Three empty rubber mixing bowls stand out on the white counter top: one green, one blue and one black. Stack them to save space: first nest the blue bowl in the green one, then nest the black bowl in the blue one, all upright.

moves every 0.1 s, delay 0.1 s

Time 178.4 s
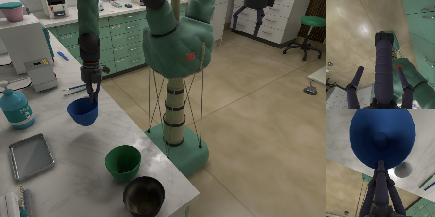C538 R423629440494598483401492489007e442492490 L583570470501600501420502441102e588476552

R526454470
R534468460
R539481454
R541491451499500500500
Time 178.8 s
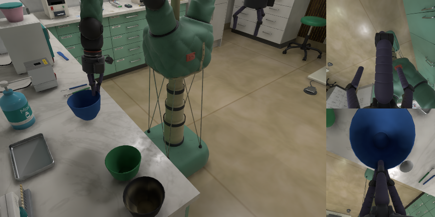C538 R433617428494598484401492489007e449486490 L583570470501600501420502441102e588476552

R541496451
R541498451
R542498451
R542499451
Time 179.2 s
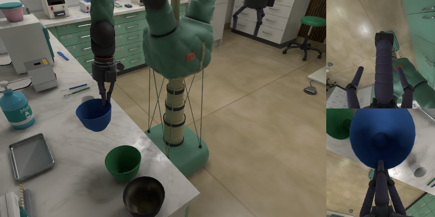C538 R448617410494598484401492489007e455492481 L583570470501600501420502441102e588476552

R542500452
R541502454
R539504456
R533505463
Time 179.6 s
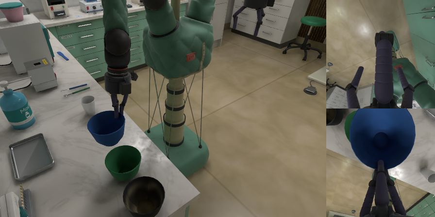C538 R462618393494598484401492489007e462500471 L583570470501600501420502441102e588476552

R527504470
R518502480
R511501488
R505500495
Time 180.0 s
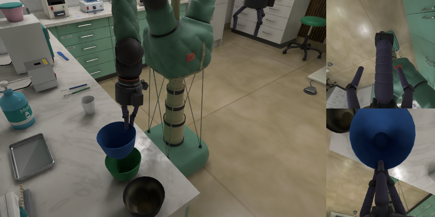C538 R469620385494598483401492489007e467506465 L583570470501600501420502441102e588476552

hold
hold
hold
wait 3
R501497502
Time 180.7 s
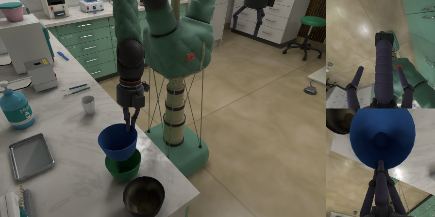C538 R470620384494598483401492489007e467506465 L583570470501600501420502441102e588476552

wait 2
R501505502500500501500
R501514503
R501523503500500502500
R501528503
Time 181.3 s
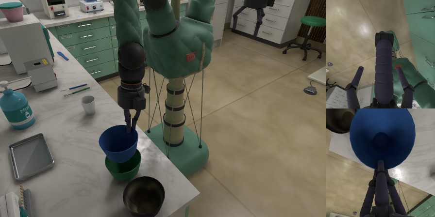C538 R470625384493598483401491489007e468509463 L583570470501600501420502441102e588476552

R501528502
R501525502499500501500
R501521502
R501517502
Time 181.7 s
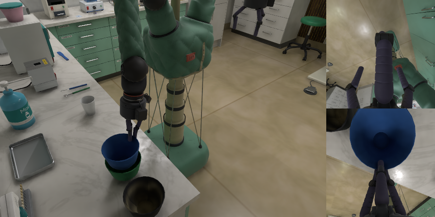C538 R471634384492598483401490489007e468515460 L583570470501600501420502441102e588476552

R501514502
R500510502
hold
hold
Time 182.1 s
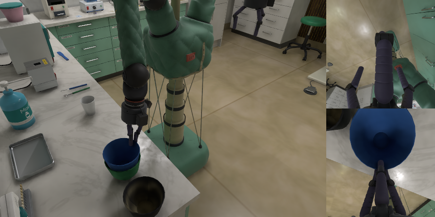C538 R471638384492598482401489489007e469518459 L583570470501600501420501441102e588476552

R500502503501500500500
hold
R500502503
hold
R500498502500500500500
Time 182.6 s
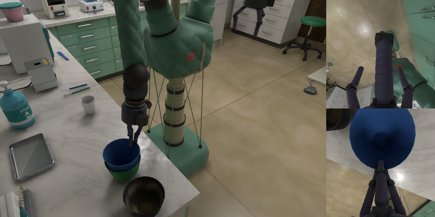C538 R471638384491598482401489488007e469518459 L583570470501600501420502441102e588476552

hold
hold
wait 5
R500498502500500500540
R500498502500500500540
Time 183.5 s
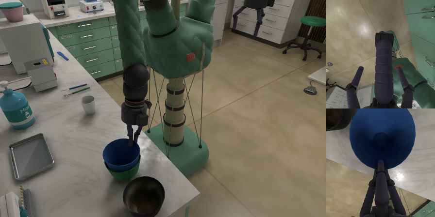C538 R471638384492598482401489488007e469518459 L583570470501600501420502441102e588476552

R500498502500500500540
R500498501500500500540
R501498501500500500534
hold
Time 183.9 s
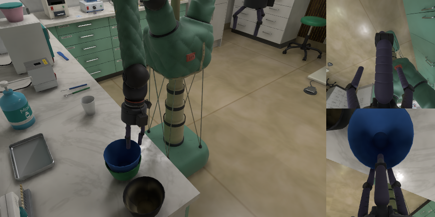C538 R471638384492598482401489488054e469518459 L583570470501600501420502441102e588476552

hold
hold
R500496502
R501490504501501500500
R502481506
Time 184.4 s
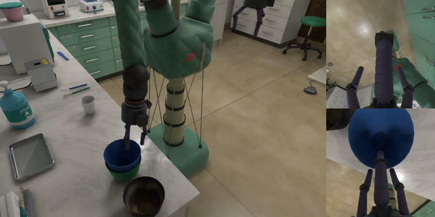C538 R471638384492598483401489489055e469517459 L583570470501600501420502441102e588476552

R507466505500500500500
R512456498498500501500
R520460481496500501500
R527473464496500501500
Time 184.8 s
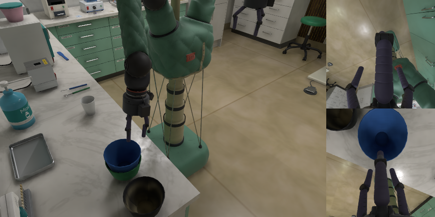C538 R474626383491598481401489489055e470510462 L583570470501600501420502441102e588476552

R532490451496500501500
R532504447495500501500
R530517451495500501500
R526524458494500501500
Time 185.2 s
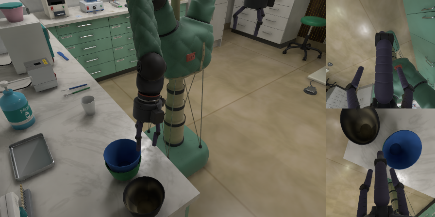C538 R485626365490597476401487490055e479522456 L583570470501600501420502441102e588476552

R520528469494500502500
R514526478
R508520488496499501500
R504512494
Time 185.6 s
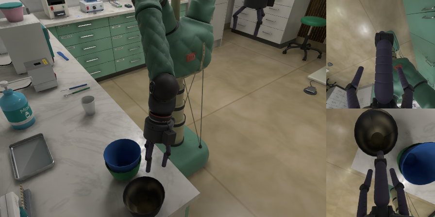C538 R491635356488595472402485490055e486536451 L583570470501600501420502441102e588475553

R501505498
R500501501498500500500
R500499502
hold
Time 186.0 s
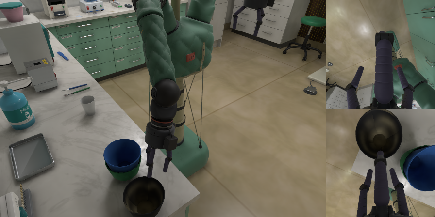C538 R491637355488595470402485490055e486538451 L583570470501600501420502441102e588476553

hold
R500504500
R499511497
R497518495
R497520494
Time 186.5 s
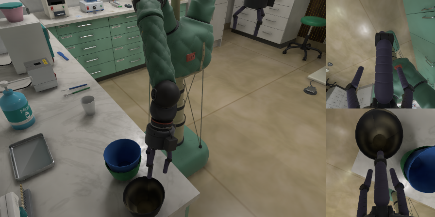C538 R491640354488595470402485490055e486542450 L583570470501600501420502441102e588476552

R497517495
R498513496
R498506499
R499502501
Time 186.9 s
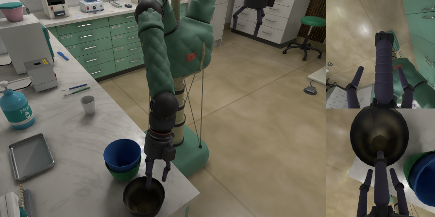C538 R490646352488595470402485490055e487550450 L583570470501600501420502441102e588476553

hold
hold
R500498502500500500460
R500498502500500500460
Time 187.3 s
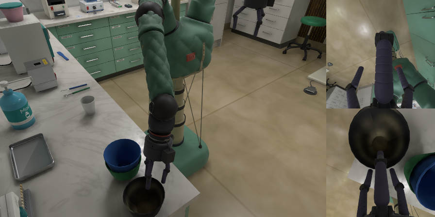C538 R490647351488595470402485490055e487550450 L583570470501600501420502441102e588476552

R500497502500500500460
hold
hold
R501498503500500500460
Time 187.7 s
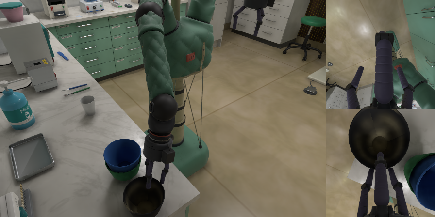C538 R490647351488595470402485490031e487550450 L583570470501600501420502441102e588476552

R501498503500500500469
hold
hold
hold
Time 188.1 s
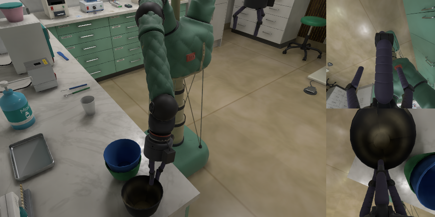C538 R490647352489595470402485490009e487551450 L583570470501600501420502441102e588476552

R500496501
R500490501
R500482502
R500471502
